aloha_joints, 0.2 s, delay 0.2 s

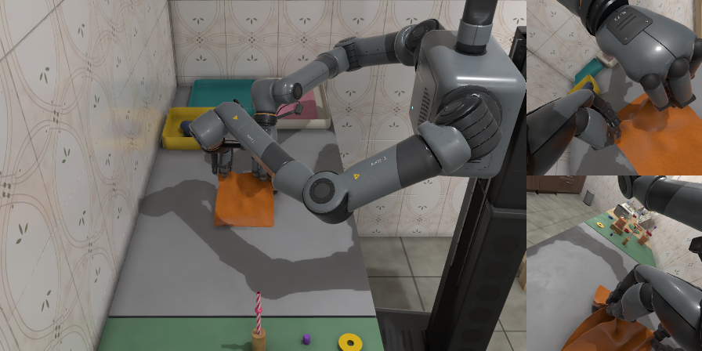R joints 44 53 -53 115 84 -61 -30, 485 -42 923, 1 0 -100, 1 100 0, 0, tips 15 39 124, 24 51 125, 6 52 125, -13 47 121. L joints 53 20 -42 75 75 -74 -43, 604 -45 922, 0 0 -100, 0 100 0, 0, tips 17 -42 121, 24 -56 124, 6 -57 124, -13 -52 121. Torso joints 692. Base. Camera 380 1099 1734, 8 -81 -58, -99 -10 0
[0.932, 0.352, -0.739, 1.315, 1.312, -1.283, -0.749, 0.00, 0.017, -0.042, 0.121, 0.024, -0.056, 0.124, 0.006, -0.057, 0.124, -0.013, -0.052, 0.121, 0.770, 0.928, -0.926, 2.012, 1.469, -1.057, -0.530, 0.00, 0.015, 0.039, 0.124, 0.024, 0.051, 0.125, 0.006, 0.052, 0.125, -0.013, 0.047, 0.121, 0.692, 0.000, 0.000, 0.000]

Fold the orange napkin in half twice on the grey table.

[0.979, 0.366, -0.705, 1.363, 1.335, -1.348, -0.684, 0.00, 0.020, -0.064, 0.111, 0.023, -0.043, 0.118, 0.006, -0.050, 0.120, -0.013, -0.052, 0.121, 0.809, 0.973, -0.856, 2.060, 1.549, -1.119, -0.500, 0.00, 0.021, 0.072, 0.109, 0.022, 0.032, 0.116, 0.006, 0.043, 0.121, -0.012, 0.047, 0.121, 0.692, 0.000, 0.000, 0.000]
